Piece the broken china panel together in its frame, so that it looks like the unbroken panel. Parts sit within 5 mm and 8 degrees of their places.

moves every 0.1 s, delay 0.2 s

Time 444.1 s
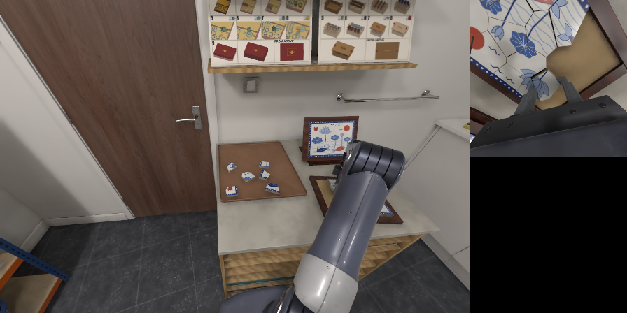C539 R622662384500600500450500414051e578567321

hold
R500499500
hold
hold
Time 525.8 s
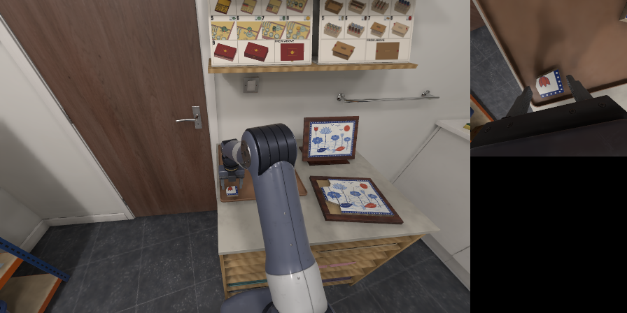C539 R498662386501600500600499508072e518555320

R500500499
hold
hold
hold
hold
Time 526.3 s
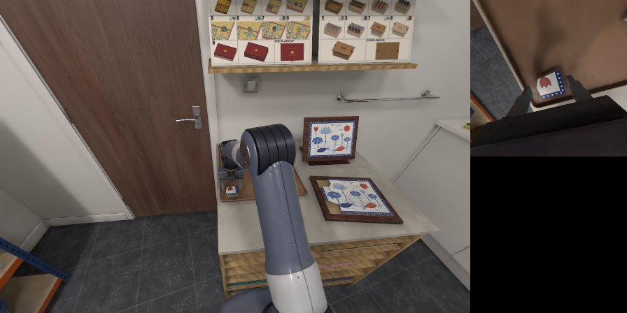C539 R497662386501600500600499508072e518555320

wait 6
R502499499
hold
hold
hold
R501500499
R501501499
R501503499
R501504499
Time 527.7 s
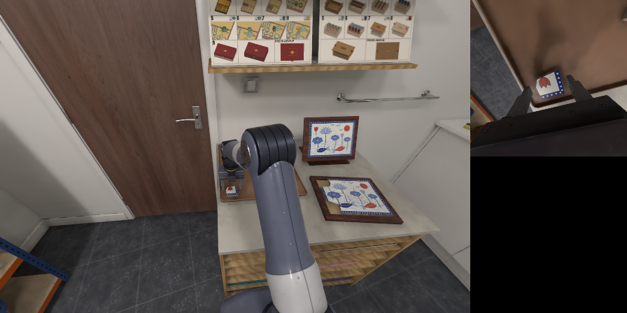C539 R498662386501600500600499508072e518555320

R501504499
R501504499
R501504499
R501504499
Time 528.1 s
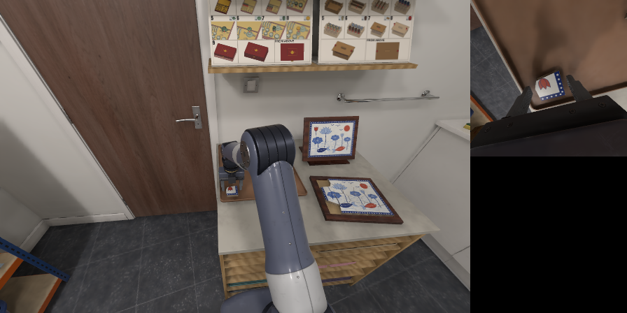C539 R498664386501600500600499508072e518556321

R501503499
hold
R500500499
hold
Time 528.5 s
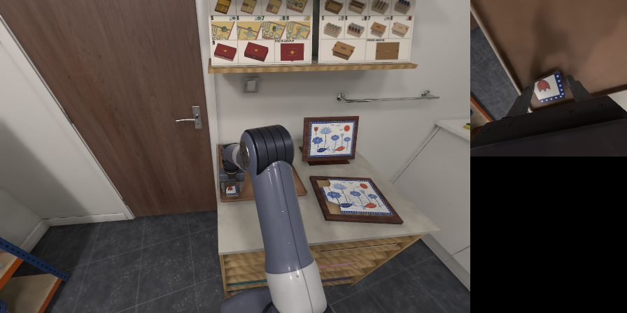C539 R498666385501600499600499508072e518556321

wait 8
R501499499500500500474
hold
hold
hold
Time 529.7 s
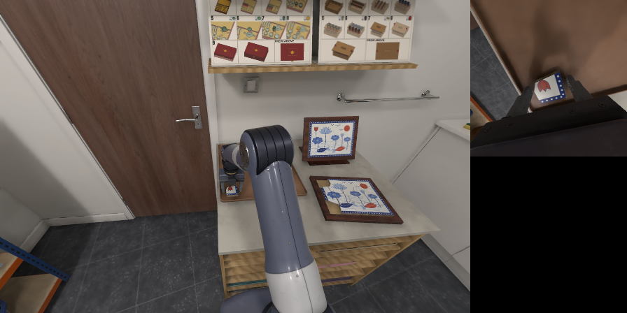C539 R498666385501600499600499508065e518556321

hold
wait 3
R501499500
R501497500
R501494500
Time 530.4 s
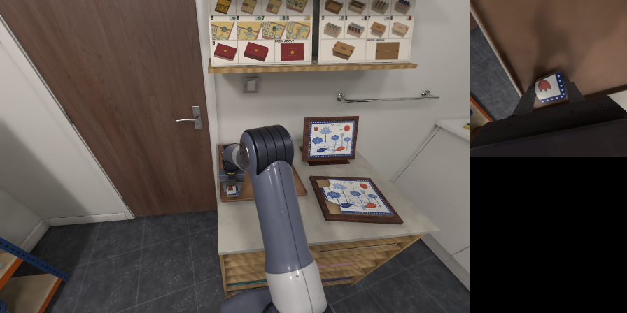C539 R498666385501600499600499508056e518556321

R500491500
R500490500
R501489500
R501492500
